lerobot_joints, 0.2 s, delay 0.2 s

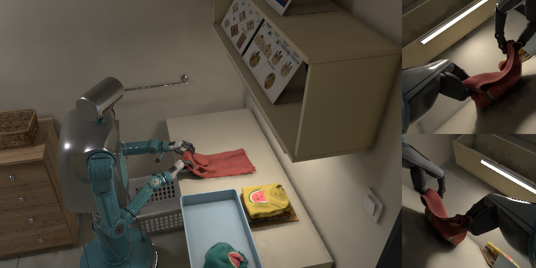R joints 5 11 -40 115 -56 -22 58, 481 -1 80, 77 32 -56, 51 21 83, 0, tips 16 40 123, 21 55 125, 4 55 124. L joints -3 13 -15 117 3 -8 5, 511 130 69, 79 -26 -56, -53 18 -83, 1, tips 16 -42 123, 21 -58 125, 4 -58 125. Torso joints 262. Base. Camera 293 -1432 1378, 14 79 -60, 98 -20 -3
{"right_j1.pos": 4.6, "right_j2.pos": 11.3, "right_j3.pos": -39.5, "right_j4.pos": 115.4, "right_j5.pos": -55.8, "right_j6.pos": -22.3, "right_j7.pos": 58.4, "right_grip.pos": 0, "right_thumb_x.pos": 16.0, "right_thumb_y.pos": 40.3, "right_thumb_z.pos": 122.9, "right_index_x.pos": 21.0, "right_index_y.pos": 55.3, "right_index_z.pos": 125.0, "right_middle_x.pos": 4.3, "right_middle_y.pos": 55.0, "right_middle_z.pos": 124.2, "left_j1.pos": -3.0, "left_j2.pos": 12.6, "left_j3.pos": -14.7, "left_j4.pos": 116.7, "left_j5.pos": 3.2, "left_j6.pos": -8.2, "left_j7.pos": 5.2, "left_grip.pos": 1, "left_thumb_x.pos": 16.3, "left_thumb_y.pos": -41.9, "left_thumb_z.pos": 122.7, "left_index_x.pos": 20.7, "left_index_y.pos": -57.9, "left_index_z.pos": 125.1, "left_middle_x.pos": 4.2, "left_middle_y.pos": -57.7, "left_middle_z.pos": 125.3, "t1.pos": 262.5, "forward.pos": 0.0, "left.pos": 0.0, "turn_left.pos": 0.0}

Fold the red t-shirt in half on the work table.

{"right_j1.pos": -3.0, "right_j2.pos": 9.7, "right_j3.pos": -38.3, "right_j4.pos": 114.5, "right_j5.pos": -72.5, "right_j6.pos": -17.7, "right_j7.pos": 70.4, "right_grip.pos": 0, "right_thumb_x.pos": 17.0, "right_thumb_y.pos": 53.1, "right_thumb_z.pos": 118.0, "right_index_x.pos": 19.9, "right_index_y.pos": 45.9, "right_index_z.pos": 121.5, "right_middle_x.pos": 4.7, "right_middle_y.pos": 53.1, "right_middle_z.pos": 122.9, "left_j1.pos": -8.7, "left_j2.pos": 12.7, "left_j3.pos": -14.3, "left_j4.pos": 116.7, "left_j5.pos": 2.3, "left_j6.pos": -2.8, "left_j7.pos": 4.6, "left_grip.pos": 0, "left_thumb_x.pos": 16.5, "left_thumb_y.pos": -53.4, "left_thumb_z.pos": 118.6, "left_index_x.pos": 20.3, "left_index_y.pos": -48.0, "left_index_z.pos": 121.0, "left_middle_x.pos": 4.2, "left_middle_y.pos": -52.9, "left_middle_z.pos": 123.1, "t1.pos": 262.3, "forward.pos": 0.0, "left.pos": 0.0, "turn_left.pos": 0.0}
